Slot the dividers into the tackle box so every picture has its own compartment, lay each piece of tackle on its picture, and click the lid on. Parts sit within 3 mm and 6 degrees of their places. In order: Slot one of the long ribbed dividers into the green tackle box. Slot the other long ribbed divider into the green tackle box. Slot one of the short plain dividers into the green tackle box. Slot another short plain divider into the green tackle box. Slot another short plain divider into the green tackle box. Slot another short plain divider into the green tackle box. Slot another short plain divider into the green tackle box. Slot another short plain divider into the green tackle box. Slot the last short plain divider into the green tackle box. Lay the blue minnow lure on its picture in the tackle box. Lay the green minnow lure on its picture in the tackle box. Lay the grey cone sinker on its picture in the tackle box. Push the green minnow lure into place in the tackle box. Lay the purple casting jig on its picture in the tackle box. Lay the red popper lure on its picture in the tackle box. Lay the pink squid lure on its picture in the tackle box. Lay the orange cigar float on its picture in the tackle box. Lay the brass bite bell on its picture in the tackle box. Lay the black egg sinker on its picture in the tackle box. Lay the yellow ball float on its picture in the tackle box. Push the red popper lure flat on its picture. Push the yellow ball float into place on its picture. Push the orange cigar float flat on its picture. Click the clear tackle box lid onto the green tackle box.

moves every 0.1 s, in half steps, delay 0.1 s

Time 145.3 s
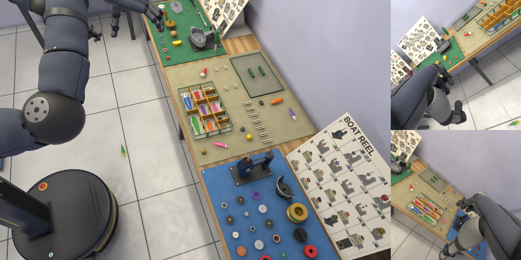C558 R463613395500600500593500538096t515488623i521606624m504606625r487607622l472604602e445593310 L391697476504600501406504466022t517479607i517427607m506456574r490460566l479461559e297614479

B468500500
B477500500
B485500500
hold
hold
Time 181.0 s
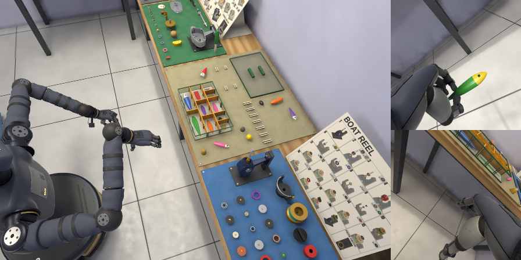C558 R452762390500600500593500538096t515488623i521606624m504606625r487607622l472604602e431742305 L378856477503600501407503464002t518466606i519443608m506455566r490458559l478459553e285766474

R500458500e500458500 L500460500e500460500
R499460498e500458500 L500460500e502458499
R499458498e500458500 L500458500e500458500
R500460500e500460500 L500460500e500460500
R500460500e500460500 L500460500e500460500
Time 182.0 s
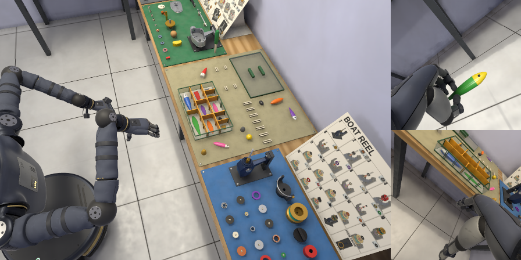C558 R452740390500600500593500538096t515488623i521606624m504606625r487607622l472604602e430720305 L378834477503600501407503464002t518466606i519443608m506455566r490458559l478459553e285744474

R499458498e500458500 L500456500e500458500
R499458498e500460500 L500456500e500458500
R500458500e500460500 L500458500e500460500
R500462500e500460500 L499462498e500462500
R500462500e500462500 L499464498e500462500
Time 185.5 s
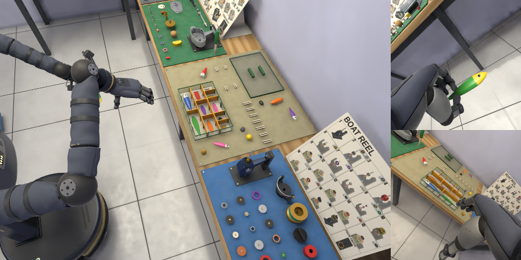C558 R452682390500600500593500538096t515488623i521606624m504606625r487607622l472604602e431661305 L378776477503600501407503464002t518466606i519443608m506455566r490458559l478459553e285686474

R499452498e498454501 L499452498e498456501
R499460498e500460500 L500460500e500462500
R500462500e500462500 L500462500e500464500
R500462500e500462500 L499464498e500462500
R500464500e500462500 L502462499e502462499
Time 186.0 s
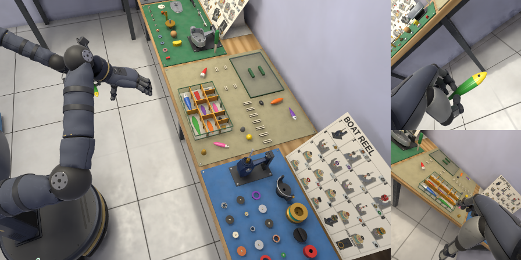C558 R452670390500600500593500538096t515488623i521606624m504606625r487607622l472604602e430650305 L378764477503600501407503464002t518466606i519443608m506455566r490458559l478459553e285675474

R500460500e500462500 L500460500e500460500
R500460500e500460500 L500460500e500460500
R499460498e500460500 L500460500e500460500
R499462498e500462500 L500462500e500462500
R500460500e500462500 L500460500e500462500
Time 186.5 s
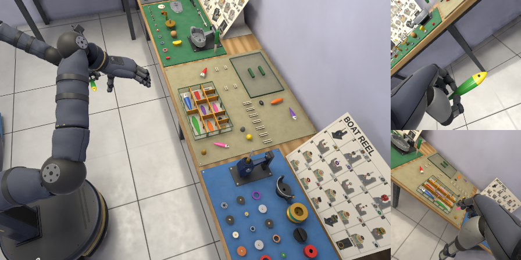C558 R451660390500600500593500538096t515488623i521606624m504606625r487607622l472604602e430640305 L378754477503600501407503464002t518466606i519443608m506455566r490458559l478459553e285664474

R500460500e500460500 L500462500e500462500
R500460500e500460500 L500462500e500460500
R500462500e500462500 L500460500e500460500
R500462500e500462500 L500460500e500460500
R499462498e500462500 L499460498e500460500
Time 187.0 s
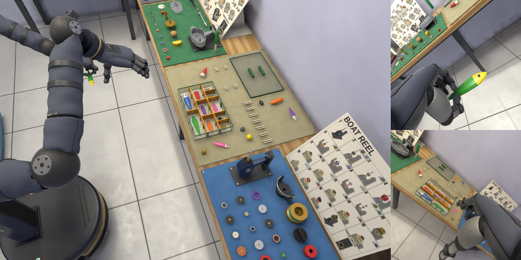C558 R452650390500600500593500538096t515488623i521606624m504606625r487607622l472604602e430629305 L378743477503600501407503464002t518466606i519443608m506455566r490458559l478459553e285654474

R499460498e500462500 L499462498e500462500
R500460500e500462500 L500460500e500464500
R500462500e500462500 L500462500e500462500
R500464500e500462500 L500462500e500462500
R500464500e500464500 L500464500e500464500
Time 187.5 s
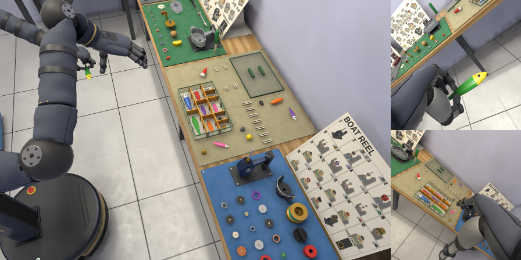C558 R451640390500600500593500538096t515488623i521606624m504606625r487607622l472604602e430621305 L378734477503600501407503464002t518466606i519443608m506455566r490458559l478459553e285645474

R500464500e500464500 L500464500e500464500
R499462498e500462500 L500462500e500462500
R499460498e500462500 L499460498e500462500
R499460498e500462500 L499460498e500462500
R500464500e500462500 L500462500e500464500
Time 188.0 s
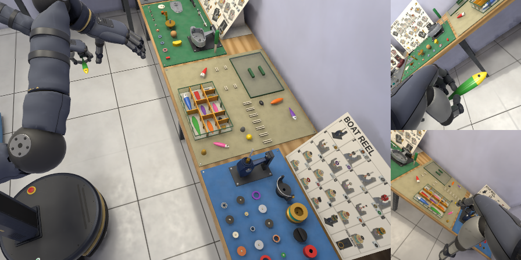C558 R451629390500600500593500538096t515488623i521606624m504606625r487607622l472604602e430609305 L378723477503600501407503464002t518466606i519443608m506455566r490458559l478459553e285633474

R500466500e500464500 L500466500e502464499
R500462500e500462500 L500464500e500464500
R500462500e500462500 L500462500e500462500
R500462500e500462500 L500460500e500460500
R499464498e502464499 L500462500e502462499
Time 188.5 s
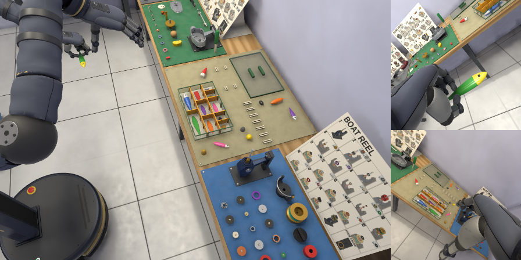C558 R452619390500600500593500538096t515488623i521606624m504606625r487607622l472604602e430599305 L378713477503600501407503464002t518466606i519443608m506455566r490458559l478459553e285623474

R499470498e501464497 L500470500e504464500
R500478500e501472497 L499480498e504472500
R500486500 L502484499e503482501
Le500494500
hold
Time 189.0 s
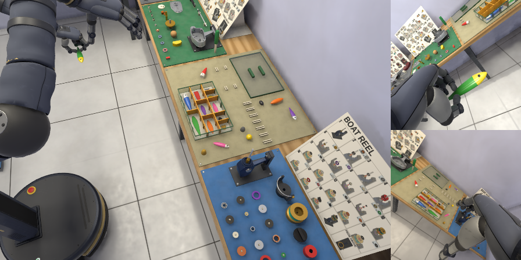C558 R451614390500600500593500538096t515488623i521606624m504606625r487607622l472604602e431593304 L378708477503600501407503464002t518466606i519443608m506455566r490458559l478459553e286617474

hold
hold
hold
B503500501
B511500504
B523500508
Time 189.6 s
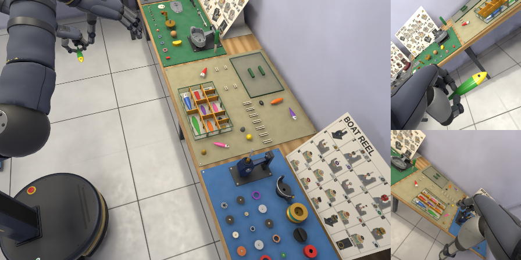C558 R452614391500600500593500538096t515488623i521606624m504606625r487607622l472604602e433593306 L378708477503600501407503463002t518466606i519443608m506455566r490458559l478459553e287617475

B536500512
B547501515
B555501518
B561501519
B564501520
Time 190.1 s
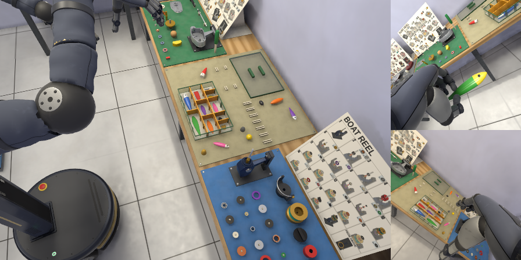C558 R468614405500600500591500542096t515488623i521606624m504606625r487607622l472604602e451593318 L390708488503600501409503459002t518466606i519443608m506455566r490458559l478459553e298617481

B565501522
B564501521
B560501520
B553501518
B544501514
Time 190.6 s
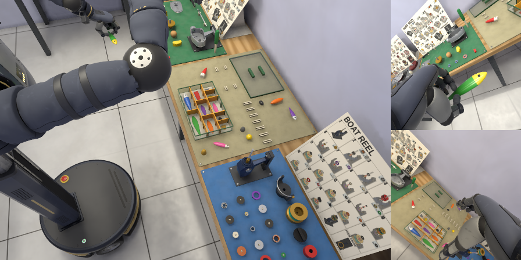C558 R493614431500600500587500549096t515488623i521606624m504606625r487607622l472604602e483593343 L409708508503600501412503452002t518466606i519443608m506455566r490458559l478459553e318617493

B533501510
B521500506
B510500501
L496496495502500499500 B508500493
B516500481
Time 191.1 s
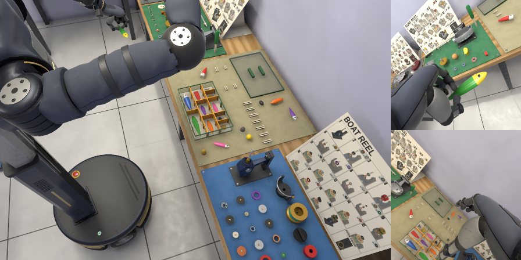C558 R505614443500600500586500552096t515488623i521606624m504606625r487607622l472604602e498593355 L418708517503600501414503449002t518466606i519443608m506455566r490458559l478459553e329617500

B529499467
R517508504 L512504504 B540499455
R522510502 B550498445
L511502500 B558497437
B563496431
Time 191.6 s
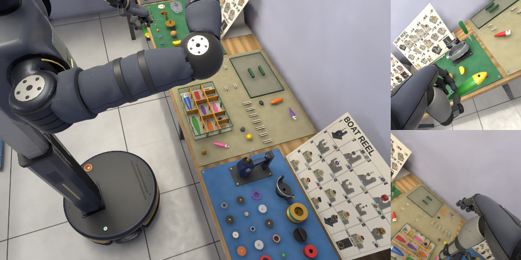C558 R527614434500600500592500540096t515488623i521606624m504606625r487607622l472604602e509593347 L451708518503600501408504461002t518466606i519443608m506455566r490458559l478459553e359617513

B565496429
B565496429
R501500497 B563496432
B558496437
B551497446
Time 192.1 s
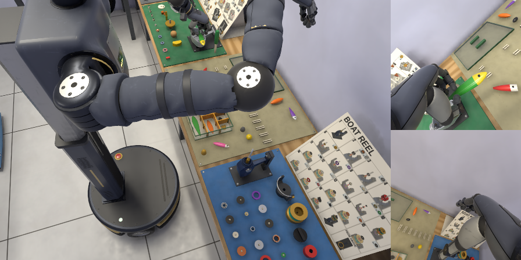C558 R575614403500600500599500513096t515488623i521606624m504606625r487607622l472604602e533593322 L526708505503600500401503489002t518466606i519443608m506455566r490458559l478459553e442618526

B541498457
R489494500 B530499468
B518499480
R489494506 L491496504
hold
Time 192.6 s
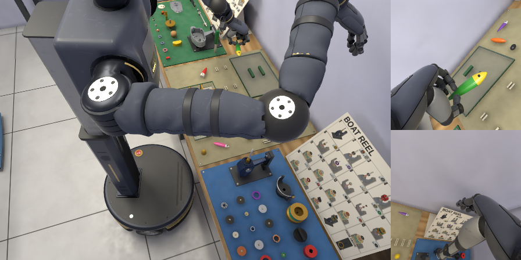C558 R593614384500600500600500500096t515488623i521606624m504606625r487607622l472604602e540593313 L557708493503600500400503501002t518466606i519443608m506455566r490458559l478459553e470618525

hold
hold
hold
hold
L500500500
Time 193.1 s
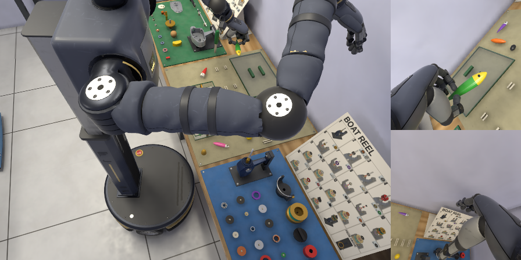C558 R592614385500600500600500500096t515488623i521606624m504606625r487607622l472604602e540593313 L556708493504600500400504501002t518466606i519443608m506455566r490458559l478459553e470617525

hold
hold
hold
L496500489502510499500
L488502475502522499500
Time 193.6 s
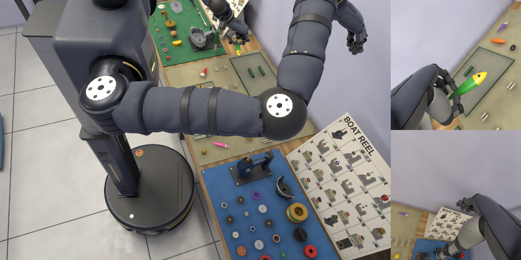C558 R592614385500600500600500500096t515488623i521606624m504606625r487607622l472604602e540593313 L556708493504600500400504501002t518466606i519443608m506455566r490458559l478459553e470617525

L478502459504534499500
L471502445504548499500
L462506427506562498500
L458508418507572497500t499497498l501500500
L457510414507574495500
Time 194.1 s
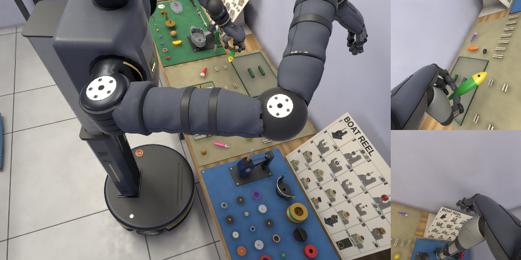C558 R592614385500600500600500500096t515488623i521606624m504606625r487607622l472604602e540593313 L548709479506600503410504544002t518466606i519443608m506455566r490458559l478459553e469617525

L457510416505574496500t499496498i501505498
L457510416504576494500t500495497i501505497m500500499r500499499l500499499
L457512414503578492500i501506497m500500498r499499498l500499498
L455514415503578492500t500494497
L455516415502578493500t500493496i501507496m500500498r500500498
